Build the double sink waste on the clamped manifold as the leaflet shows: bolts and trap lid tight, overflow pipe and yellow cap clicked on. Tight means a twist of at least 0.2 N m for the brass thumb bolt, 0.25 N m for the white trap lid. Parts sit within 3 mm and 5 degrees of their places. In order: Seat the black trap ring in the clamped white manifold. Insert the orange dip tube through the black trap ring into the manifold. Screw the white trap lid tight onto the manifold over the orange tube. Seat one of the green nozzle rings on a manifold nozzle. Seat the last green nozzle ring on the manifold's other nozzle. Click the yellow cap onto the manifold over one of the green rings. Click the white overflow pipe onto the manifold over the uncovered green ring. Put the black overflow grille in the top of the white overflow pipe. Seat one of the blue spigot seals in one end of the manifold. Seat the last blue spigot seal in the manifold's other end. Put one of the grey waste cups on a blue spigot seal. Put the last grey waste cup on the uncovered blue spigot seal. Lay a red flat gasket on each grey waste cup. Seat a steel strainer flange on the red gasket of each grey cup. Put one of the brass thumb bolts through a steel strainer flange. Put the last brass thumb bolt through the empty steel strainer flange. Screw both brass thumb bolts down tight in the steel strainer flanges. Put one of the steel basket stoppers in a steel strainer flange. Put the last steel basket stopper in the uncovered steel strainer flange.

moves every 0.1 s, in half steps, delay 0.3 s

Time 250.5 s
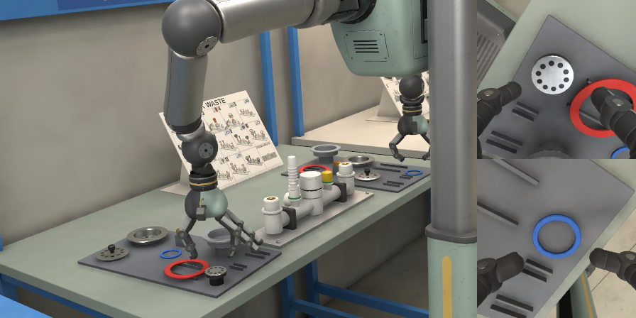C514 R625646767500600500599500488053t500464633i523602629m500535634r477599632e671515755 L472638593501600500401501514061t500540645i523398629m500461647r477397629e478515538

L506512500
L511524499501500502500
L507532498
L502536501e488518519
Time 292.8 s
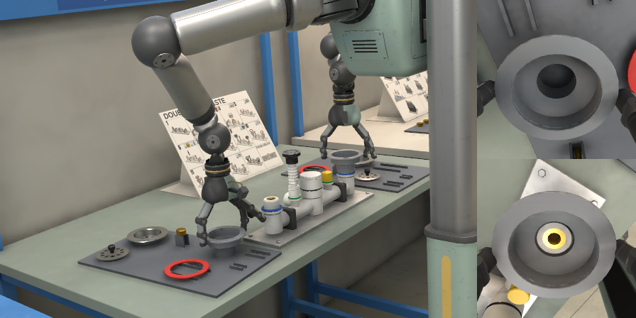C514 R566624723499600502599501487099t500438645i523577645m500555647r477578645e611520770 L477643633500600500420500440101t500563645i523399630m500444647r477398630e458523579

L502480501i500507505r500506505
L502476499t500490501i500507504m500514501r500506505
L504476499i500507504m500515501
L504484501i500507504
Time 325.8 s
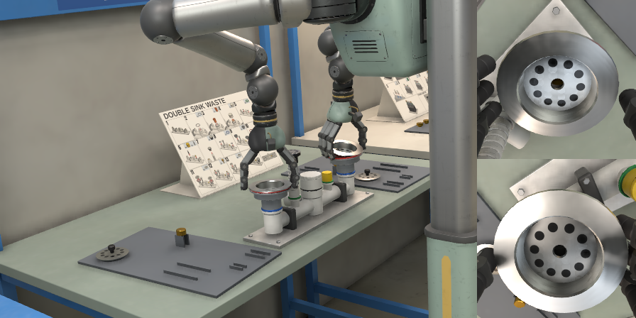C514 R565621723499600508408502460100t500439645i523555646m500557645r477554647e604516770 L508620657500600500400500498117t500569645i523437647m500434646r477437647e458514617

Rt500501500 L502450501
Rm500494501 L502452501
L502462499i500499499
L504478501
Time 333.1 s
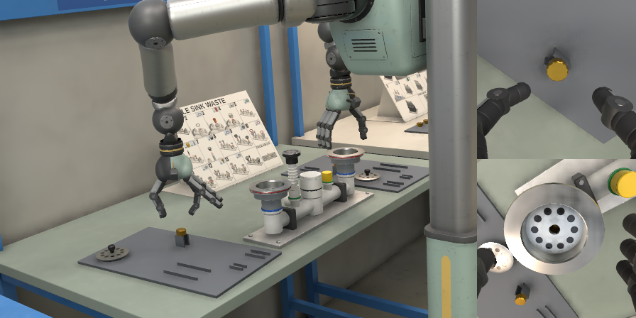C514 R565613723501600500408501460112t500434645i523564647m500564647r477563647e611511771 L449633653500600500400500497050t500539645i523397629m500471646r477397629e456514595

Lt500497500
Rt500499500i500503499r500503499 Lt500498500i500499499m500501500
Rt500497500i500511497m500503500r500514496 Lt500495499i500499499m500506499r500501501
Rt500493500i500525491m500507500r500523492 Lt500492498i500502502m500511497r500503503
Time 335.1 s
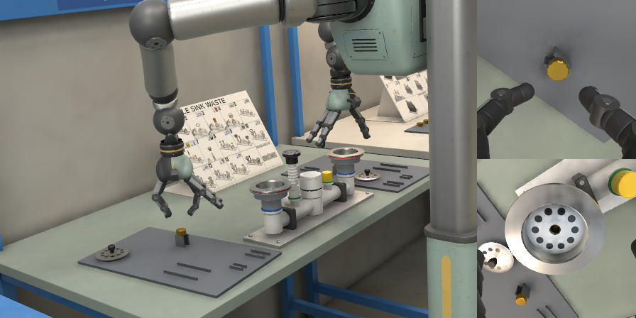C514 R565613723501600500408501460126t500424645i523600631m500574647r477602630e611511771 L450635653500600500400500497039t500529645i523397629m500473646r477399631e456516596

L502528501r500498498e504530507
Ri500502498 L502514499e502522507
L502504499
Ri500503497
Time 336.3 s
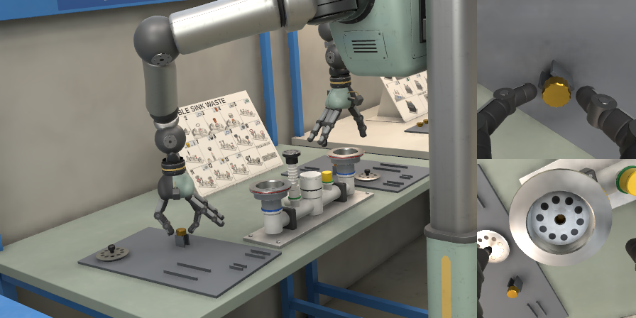C514 R566612729501600500419501441116t500432646i523600632m500566647r477601630e616509772 L449645653500600500400500497028t500524645i523397629m500478646r477397629e457523598

R502504578500422500500t500506499m500489500e532492499 Lt500488495i500506505m500519492r500506505
R505504581500422500500t500506499m500489500e528494498 Lt500486494i500508506m500521490r500506505
R508510579502424501500t500507500m500489501e521496498 L499496498t500485494i500506505m500523490r500506505
R503518580502422501500t500508500m500489500 L499490496t500486495i500506505r500506505
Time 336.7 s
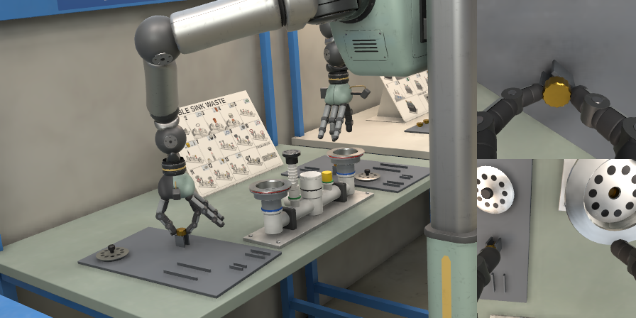C514 R566613747500600500463500407094t500441645i523600632m500553646r477601630e626507772 L450645653500600500400500497020t500519644i523400631m500482646r477401632e457523598

R501524580500422500500t500509500m500488500 L499484496i500507505r500507505
R499530579500424500500t500509500m500488500 L501478498i500506504r500507504
R501544575502428501500t500509500m500488500e487524500 L501472498e498494499
R505560568501434502500t500509500m500495500 L502470499i500504502r500505503e498488501
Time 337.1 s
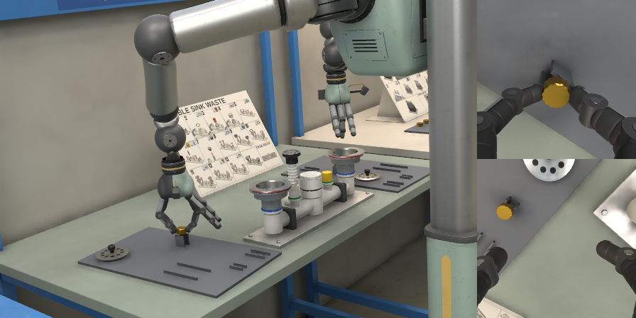C514 R567616765500600499520499402073t500449645i523600632m500540647r477601630e629506771 L449644653500600500400500497019t500519644i523408638m500482646r477408638e456522597

R507568548502452501500t500509500m500495500 L502472499i500504502r500507504
R505562526502474501500t500509500e477538499 L501476498i500504502r500507504
R502538509t500510500m500498500e492534498 L501486496i500505502
R502514501t500501500m500497500
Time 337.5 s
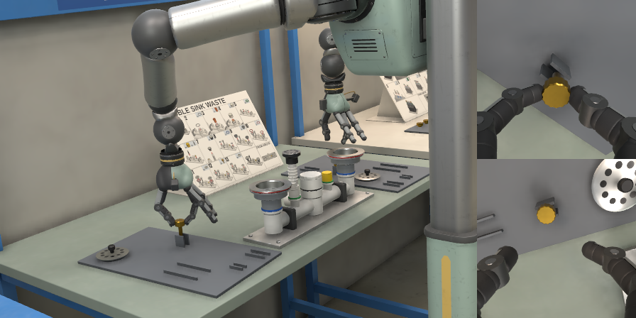C514 R567629780501600500563499422054t500458645i523600632m500530647r477601630e626512771 L449638653500600500400500498019t500519644i523414641m500482646r477415642e456519595

Rt500505499i500501499m500491498r500500499 Li500505502r500502501
Rt500502500i500503497m500501500r500501499
Rt500505500m500502500r500502498 L501498498
Rm500505501r500504496
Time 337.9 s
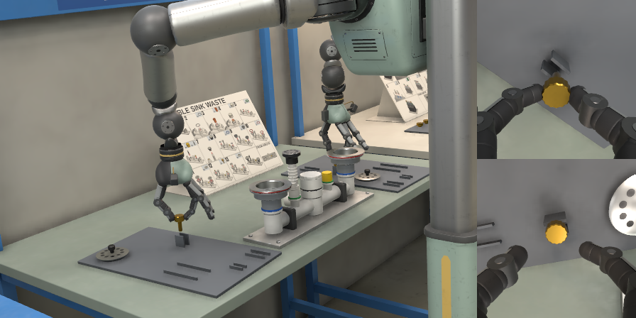C514 R567634781500600500566500425043t500464645i523600632m500526646r477601631e625516771 L449636653500600500400500497019t500519644i523419644m500482646r477420644e456518594

Rt500504500i500503497m500502500
Rt500502500m500501500 L499498498
Rr500502498
Ri500503498
hold
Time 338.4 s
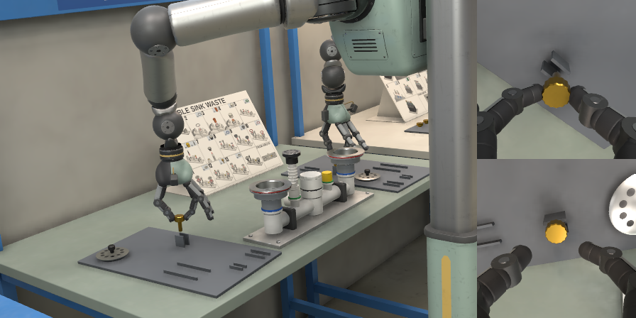C514 R567634781500600500566500424041t500469645i523599632m500528647r477600632e625516771 L449636653500600500400500497019t500519644i523421644m500482646r477421645e456518594

Ri500504496
R501502498i500502498
R501516498500498500500r500503498
R501528496
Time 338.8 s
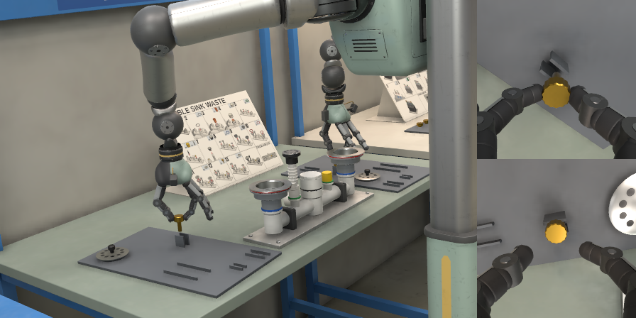C514 R567634781500600500566500424040t500470645i523601631m500528646r477599633e625516771 L449636653500600500400500497019t500519644i523421644m500482646r477421645e456518594

R501534496r500504496
R501532498
R502524499
R502516499r500501499
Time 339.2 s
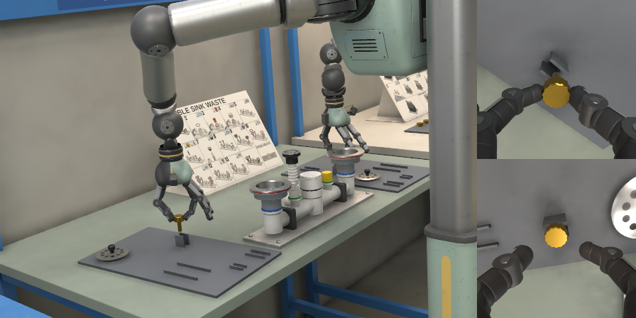C514 R567639781500600500566500425040t500470645i523602629m500528646r477600631e623519771 L449636653500600500400500497019t500519644i523421644m500482646r477421645e456518594

hold
hold
hold
hold
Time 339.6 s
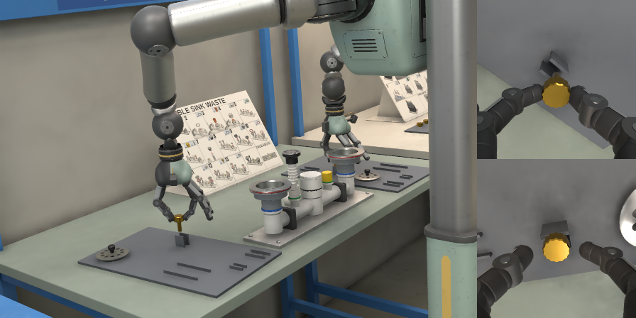C514 R567644781500600500566500425040t500470645i523602629m500528646r477603629e622521771 L449636653500600500400500497019t500519644i523421644m500482646r477421645e456518594

R502502501t500502500m500498500 L511478497
R502506501t500506500m500494500 L523456499500498500500
Rt500509500m500491500 L544440500500496500500
Rt500511500m500489500 L562432502500494500500
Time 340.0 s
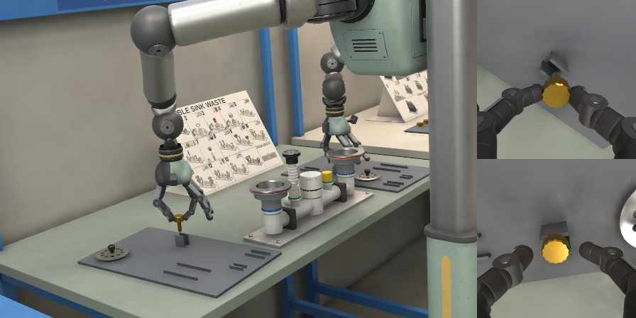C514 R567644781500600500566500425040t500470645i523602629m500528646r477603629e622521771 L450635653500600500400500497019t500519644i523421644m500482646r477421645e456517593

Rt500501500m500498500 L576432504498494499500
Rt500506498i500497502m500491497r500497503 L584434506498494499500
Rt500511496i500494505m500483493r500495504 L590436506500492500500e497474516
Rt500517494i500494505m500476490r500494505e494502500 L593438503500490500500e498472522
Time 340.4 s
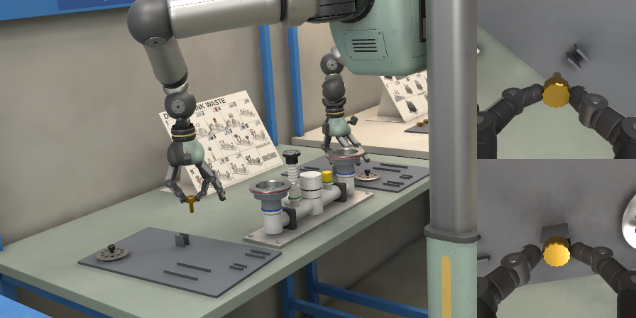C514 R567645781500600500566500425023t500478645i523602629m500519647r477603629e621522771 L462621653500600500400500493019t500519644i523421644m500482646r477421645e456512590

R501494498i500494505r500494505 L598444502498492499500
R501488498i500494505r500494505 L601454505499492498500
R501480498i500493505r500493505 L606466509501490498500e506472573
R501474498i500493504r500493505 L606482509500490500500e507472588
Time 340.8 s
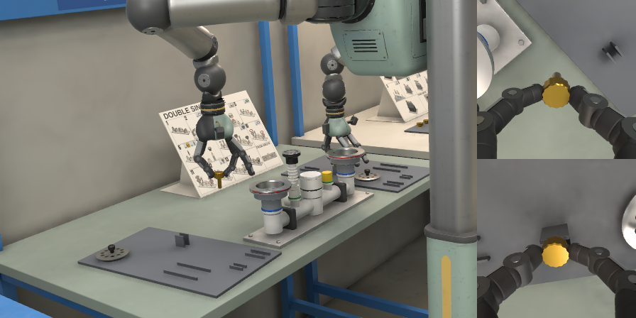C514 R567645781500600500566500425019t500480644i523596634m500517646r477597634e621522771 L482608655499600500401499487019t500519644i523421644m500482646r477421645e455506594

R501472498i500493504r500493504 L592514506498492499500e510506586
R501470498i500493504r500493504 L572544505499494498500e511536574
R499470498i500493504r500493504 L540554499501496498500
R499476496i500493504r500493504 L511546497
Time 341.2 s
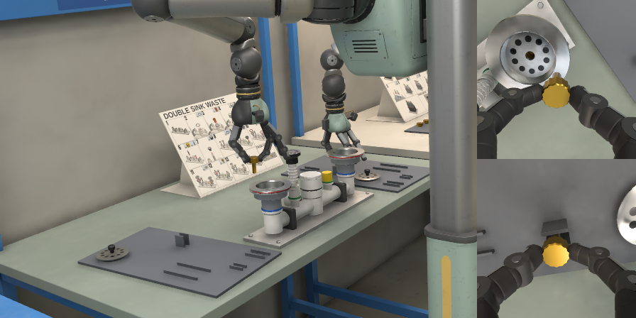C514 R567640781500600500566500425019t500480644i523588640m500517646r477589640e623520771 L504605657499600500402499481019t500519644i523421644m500482646r477421645e457503611

R500484494 L499528496
hold
hold
hold
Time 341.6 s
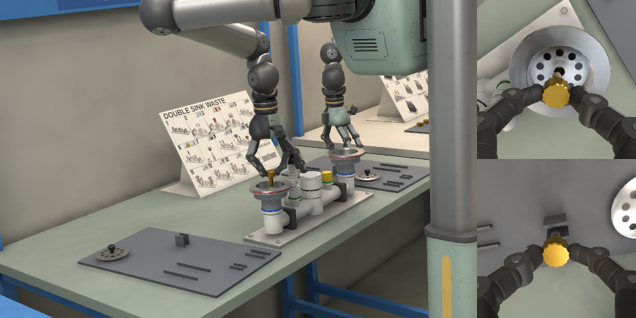C514 R567636781500600500566500425019t500480644i523580644m500517646r477581644e625517771 L509615657500600499402500479019t500519644i523421644m500482646r477421645e458511616

L498498499
R501498498 L496500501
L496500501
L496500499
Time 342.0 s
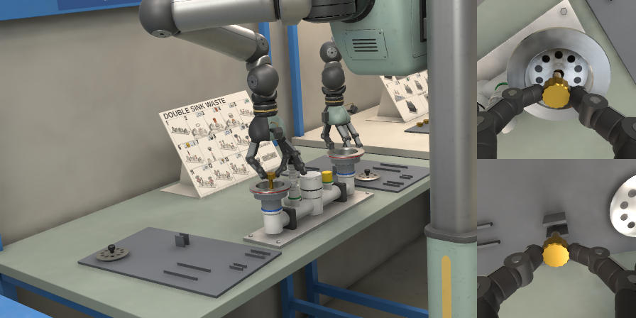C514 R567636781500600500566500425019t500480644i523579645m500517646r477580645e625517771 L508615657500600500402500479019t500519644i523421644m500482646r477421645e458511616

L499504498
L499510496
L501516496
L503518497
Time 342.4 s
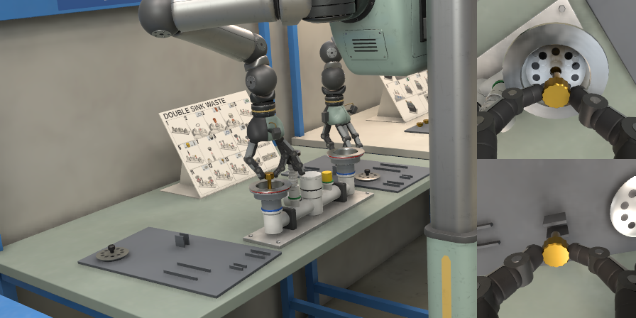C514 R567636781500600500566500425019t500480644i523579645m500517646r477580645e625517771 L507615658500600500402500479019t500519644i523421644m500482646r477421645e458511616

L501518498
L499516498
L501512498
L501510498
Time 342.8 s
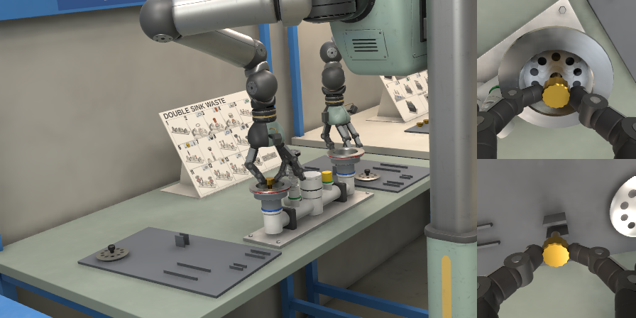C514 R567636781500600500566500425019t500480644i523579645m500517646r477580645e625517771 L508620658500600500402500479019t500519644i523421644m500482646r477421645e458514616

hold
hold
hold
R500480494500494500500 L501500498500542500500
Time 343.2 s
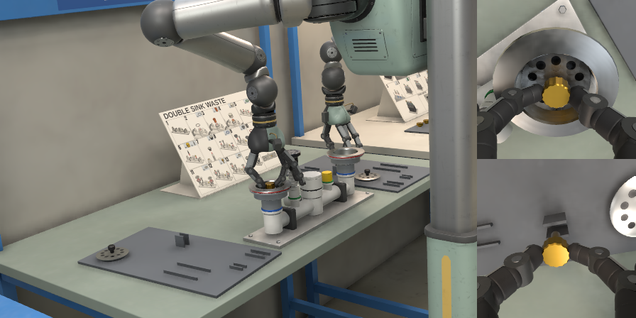C514 R567636781500600500566500425019t500480644i523579645m500517646r477580645e625517771 L508622658500600500402500479019t500519644i523421644m500482646r477421645e458516616

R500460487500486500500 L501500498500588500500e501486511
R497444474500466500500 L499500498500608500500
R498438458500446500500e510466501 L499496498500612500500
R498442449500434500500e506466502 L497498497500612500500
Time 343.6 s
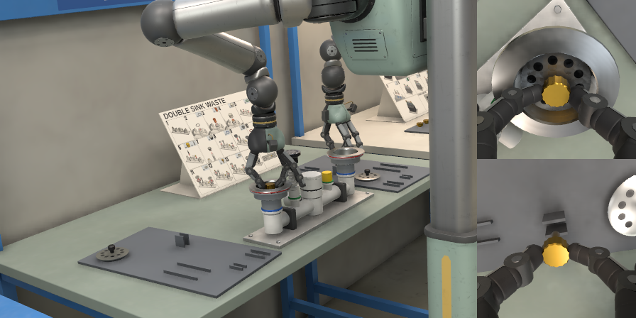C514 R567632780500600500570500428019t500480644i523579645m500517646r477580645e626515771 L508622658500600499401500510019t500519644i523421644m500482646r477421645e458515617

R498450443500428500500e504470501 L497498497502616501500e502480509
R500462444500430500500e498478499 L497498497502612501500
R498466443500428500500 L495498496500614500500
R500468444501428498500 L494496498500614500500
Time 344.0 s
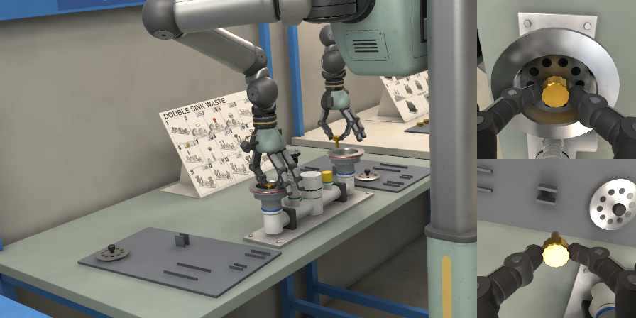C514 R567619769499600500597501475019t500480644i523579645m500517646r477580645e629508771 L508622658500600500452500588019t500518644i523421644m500482646r477421645e459511619

R498466443501428498500e491492502 L494498498502616501500e501492504
R498470445498428499500e487484500 L494498498502612501500e499500498
R496476443498426499500e483480501 L494496498502614501500
R498480445500430500500e481484501 L496498501502612501500
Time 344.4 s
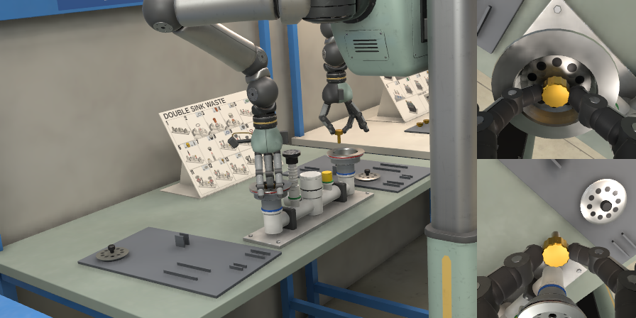C514 R567613759500600501598500522019t500480644i523579645m500517646r477580645e629505771 L508622657500600500525500597019t500518644i523421644m500482646r477421645e459509621

R501480442500428500500 L496498501499616502500e500506500
R500478444500428500500 L496496501499614502500
R498480445500428500500 L496498501502612501500
R495484446500430500500 L496498501502604501500
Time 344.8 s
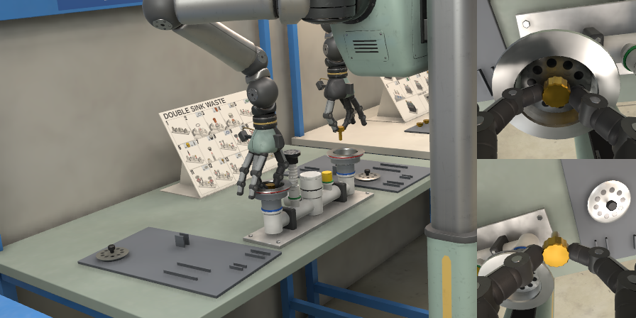C514 R566608747500600500571500571019t500480644i523579645m500517646r477580645e626501771 L508622657500600499590500543019t500519644i523421644m500483646r477421645e459508621

R497490447499430498500e458488500 L498498501500590500500
R497496447499428498500e451490498 L498498501500554500500
R496504449500430500500e454496499
R498518451499434502500e457508498
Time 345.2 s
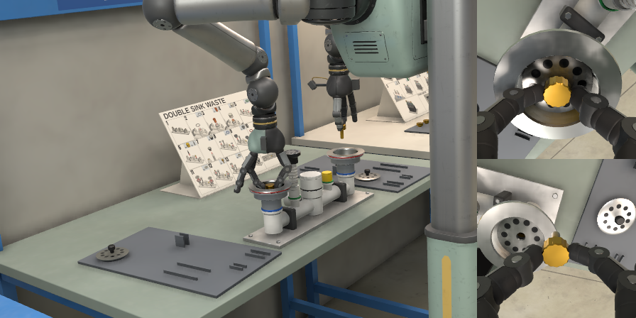C514 R566605735500600500524500597019t500480644i523579645m500517646r477580645e619499771 L507622657500600499595500468019t500520645i523421644m500483646r477421645e459507622

R500528456500442500500
R502534473500464500500 Li500501501m500520491
R501534490
R503522497498498499500
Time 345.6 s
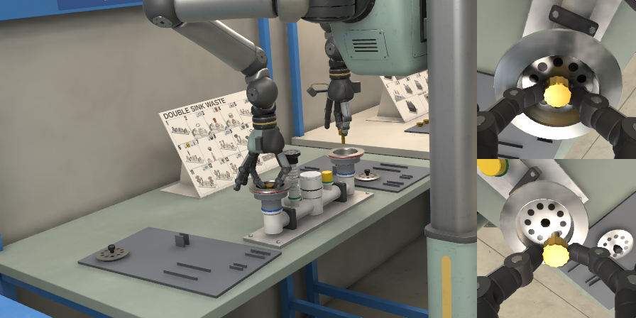C514 R565609725500600500474500597019t500480644i523579645m500517646r477580645e608500771 L507622657500600500592500460019t500520645i523421644m500483646r477421645e459506623

hold
hold
hold
R499504498502500501500 L499496502t500492497m500511496
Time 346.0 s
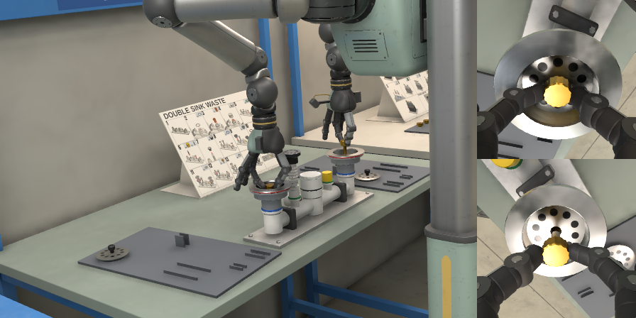C514 R565614724500600500468501595019t500480644i523579645m500517646r477580645e606503771 L507622657500600499592500460019t500520645i523422645m500483646r477421645e459506623

R499510498 L499494502500494500500t500501500m500501500
R501514498 L499492502500460500500m500499500
R502514499 L500492500502422501500
R503516497 L502494501502402501500t500499500m500499500
R501518496 L501498498500398500500t500500499m500498500e497512491
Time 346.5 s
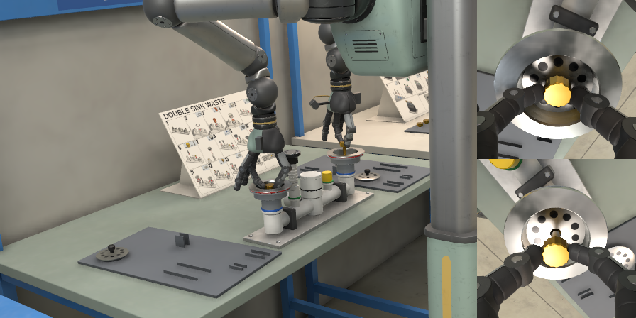C514 R565615724500600500468500595019t500480644i523579645m500517646r477580645e605505770 L507622657500600499593500464021t500522645i523422645m500483646r477421645e459506622

R501518496 L501500498500394500500t500502499m500497500
R501516496 L503500497500396500500
R501514498 L503498497500394500500
R502510499 L503498497499396502500t500501500i500490495m500498500r500490495e497514495
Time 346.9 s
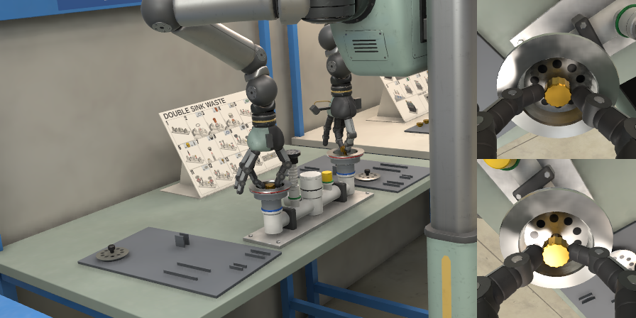C514 R565620723500600500468500595019t500480644i523579645m500517646r477580645e605508770 L507621658500600500593500536024t500523645i523422645m500481646r477421645e459509619

L502500499499394502500i500486492r500486492
L502500499500394500500i500482489m500498501r500487492e500514494
L501500498502396501500i500485489r500492494
L499500496500394500500i500489492r500492494
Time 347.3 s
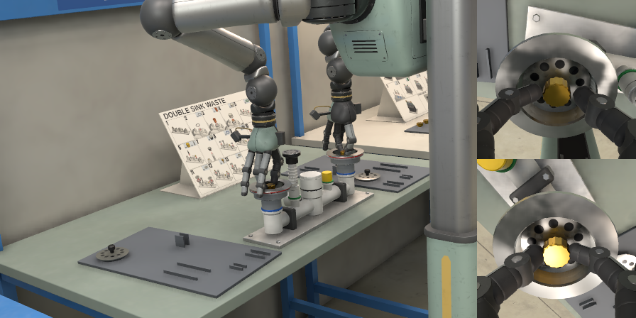C514 R565622724500600500468500595019t500481644i523579645m500517646r477580645e604509770 L508621657500600500539500592028t500525644i523417643m500479646r477415642e458513618

L501498496500394500500m500499500r500492494e500508494
L502496499500396500500r500493494
L502498499500396500500i500496496
L501500498499396502500r500497497
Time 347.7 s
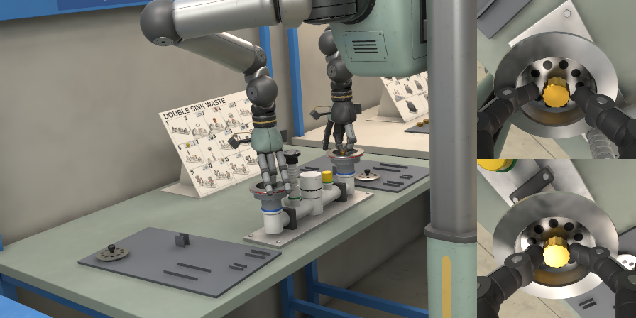C514 R565622724500600500468500595019t500481644i523579645m500517646r477580645e605509770 L507622657500600500460500592030t500525644i523402633m500477647r477403634e458516615

L498498499499404502500i500496496r500496497
L500498500500420500500i500496496e498506493
L501498498500452500500i500496496r500498498
L501498498500482500500t500501501
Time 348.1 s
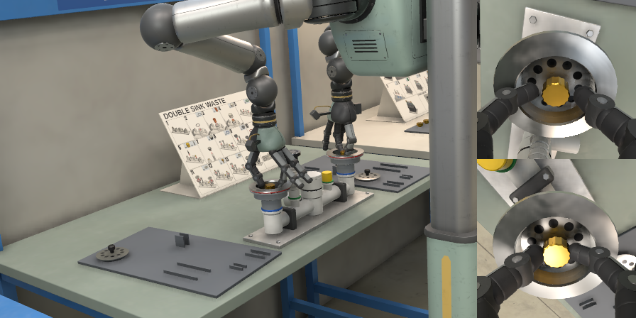C514 R565622724500600500468500595018t500481644i523579645m500517646r477580645e605509770 L507621657500600499407500538030t500525644i523401632m500476647r477400632e458519614

hold
hold
R501504496500544500500 L502504499t500499500i500497497m500502500
R501504496500588500500e502512501 L504508501t500495500m500505500
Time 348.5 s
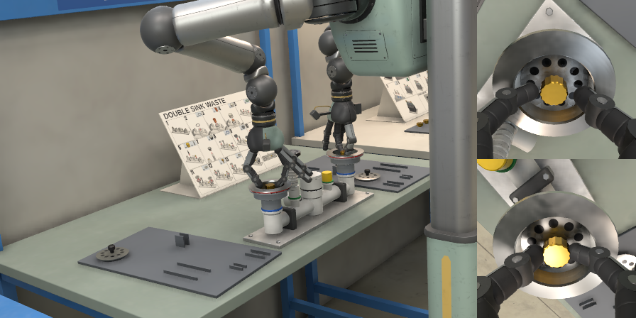C514 R565622724500600500468500595018t500481644i523579645m500517646r477580645e605509770 L507621657500600499400500508031t500525645i523401632m500476647r477398629e458519613

R501502496500608500500 L504506501m500505500
R501504496500616500500 L502502499t500495500i500496496m500505500
R501504496499618502500e508514500 L501500496502500501500t500495500m500500499
R501504496499618502500 L501500496502508501500t500499500m500501500
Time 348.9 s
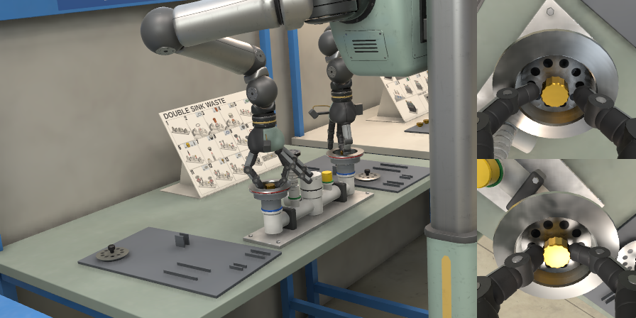C514 R565622724500600501520499598018t500481644i523579645m500517646r477580645e605511770 L508622658500600499400500508024t500522645i523402633m500480647r477398629e458520614

R501504496500618500500 L501500496500540500500t500494498i500497497m500511497r500502502
R501502496498616499500 L502498499500576500500t500489495i500500499m500520493r500506505
R501504496498618499500e504512499 L502498499500596500500t500484493i500503503m500525489e501484511
R501504496500618500500 L501498498500604500500i500504503r500506505
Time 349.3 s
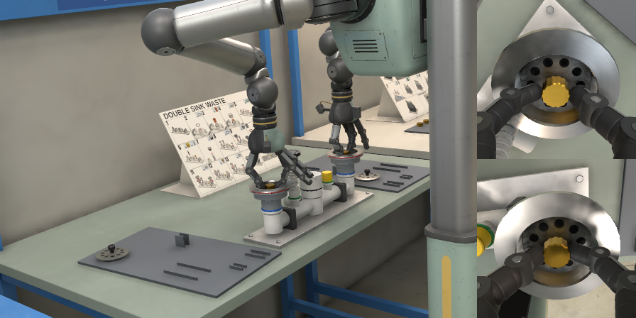C514 R565622724500600501583500556018t500481644i523579645m500517646r477580645e608514771 L508622658500600500401500514022t500520645i523402633m500480647r477398629e458520614

R499502496500616500500 L501498498500604500500t500484494i500504503r500506505
R499502496500618500500e504514499 L501498498500606500500i500504503r500507505
R499502496500618500500 L501498498500606500500i500505503r500507505
R499502496500618500500e504510499 L501498498502606501500e500480513
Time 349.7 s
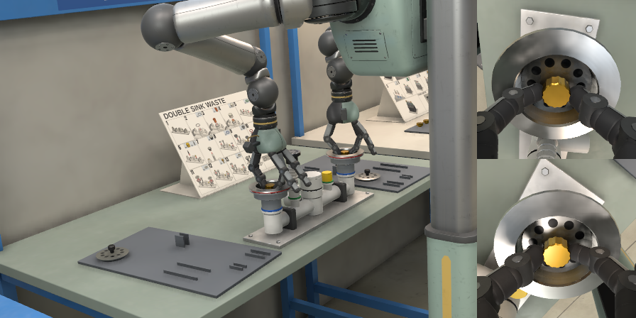C514 R565622724500600500596500472018t500481644i523579645m500517646r477580645e609516771 L508623658500600500435500576019t500519644i523407637m500482646r477404635e458517616

R501502498500616500500 L501498498502602501500i500502501r500505503
R499502498502616501500 L501498498500604500500i500504502r500503502
R499502496502618501500e501514498 L500498500500606500500i500505503r500503502
R499502496499616502500 L500500500500604500500
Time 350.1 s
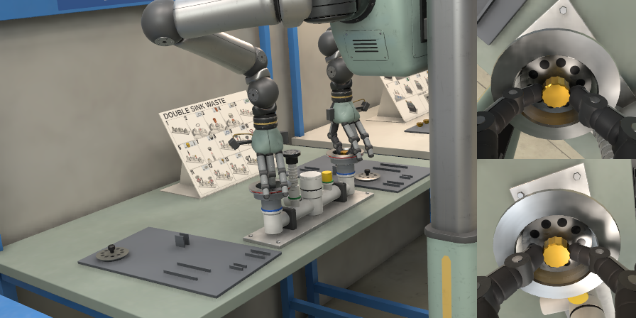C514 R565622723500600500530500405018t500481644i523579645m500517646r477580645e611518771 L508623657500600500519500598019t500519645i523412640m500482646r477412640e458514618

R499502498499618502500e504508499 L500498500500606500500i500504502r500501500
R501502498500618500500 L500498500500606500500e500480513
R499502498500616500500 L499498502500604500500
R499502498500618500500 L499498502500604500500i500502501r500503502
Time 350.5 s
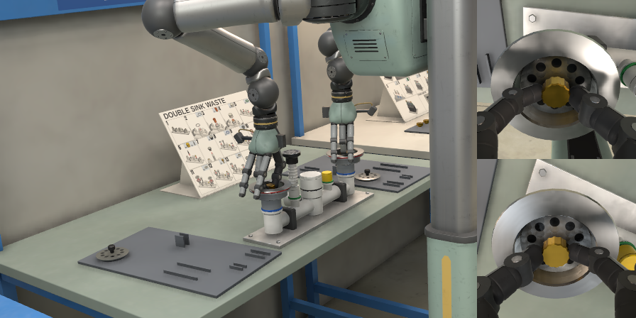C514 R565622723500600500455500411018t500480644i523579645m500517646r477580645e612521770 L508623657500600500578500563019t500519645i523416643m500482646r477414642e459511620

R501502498500620500500 L499498502500598500500i500502501r500505502
R501502498500618500500e502508499 L499498502502584499500e504484507
R501502498500608500500 L499498502502550499500
R502504499500592500500 Li500501500r500503501
